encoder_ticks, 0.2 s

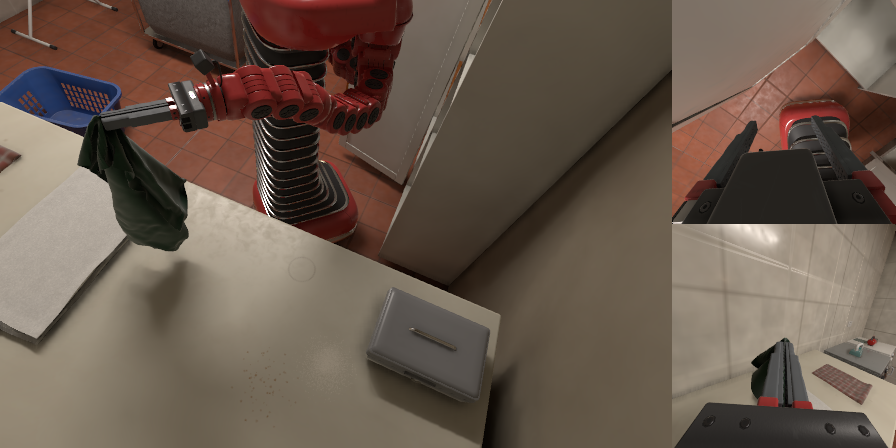R joints 111 33 20 10 -34 -16 -162, -568 -519 1325, -100 -9 4, -9 100 0, 2. L joints -6 4 -34 36 -88 -38 -50, 406 169 697, 0 0 -100, 0 -100 0, 80. Torso joints 567. Camera -451 -1032 1750, 29 45 -84, 92 -38 12
3313,2420,2271,2163,1658,1869,206,2,1985,2098,1657,2456,1041,1612,1480,80,567

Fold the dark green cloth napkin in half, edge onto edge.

3286,2413,2281,2164,1728,1841,177,3,1984,2098,1657,2456,1042,1612,1480,80,567
